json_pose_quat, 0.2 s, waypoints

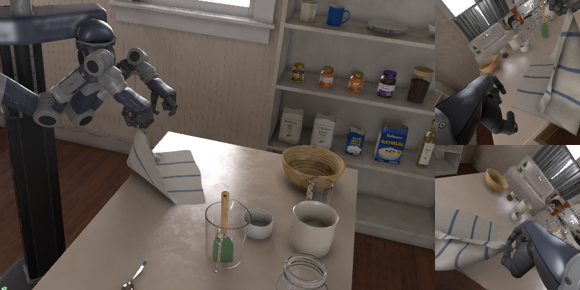R 340 263 208, 9 -1 -100, 64 77 5, 0, tips 18 37 106, 19 50 107, 6 45 62, -10 43 56, -22 42 51. L 143 432 137, 24 0 -97, -84 -50 -21, 27, tips 16 -18 107, 17 -76 108, 6 -44 73, -10 -41 63, -21 -39 59. Camera 1602 -218 904, -75 46 -48, 48 87 7
{"right": {"position": [0.340, 0.263, 0.208], "rotation": [0.042, 0.339, 0.940, 0.012], "gripper": 0.000, "thumb": [0.018, 0.037, 0.106], "index": [0.019, 0.050, 0.107], "middle": [0.006, 0.045, 0.062], "ring": [-0.010, 0.043, 0.056], "little": [-0.022, 0.042, 0.051]}, "left": {"position": [0.143, 0.432, 0.137], "rotation": [0.061, -0.860, 0.495, -0.107], "gripper": 0.027, "thumb": [0.016, -0.018, 0.107], "index": [0.017, -0.076, 0.108], "middle": [0.006, -0.044, 0.073], "ring": [-0.010, -0.041, 0.063], "little": [-0.021, -0.039, 0.059]}}

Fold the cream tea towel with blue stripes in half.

{"right": {"position": [0.340, 0.273, 0.225], "thumb": [0.021, 0.060, 0.090], "index": [0.024, 0.031, 0.091], "middle": [0.006, 0.045, 0.063], "little": [-0.021, 0.041, 0.051]}, "left": {"position": [0.158, 0.427, 0.114], "rotation": [-0.006, -0.873, 0.473, -0.120], "thumb": [0.016, -0.018, 0.106], "middle": [0.006, -0.044, 0.075], "ring": [-0.010, -0.041, 0.064]}}
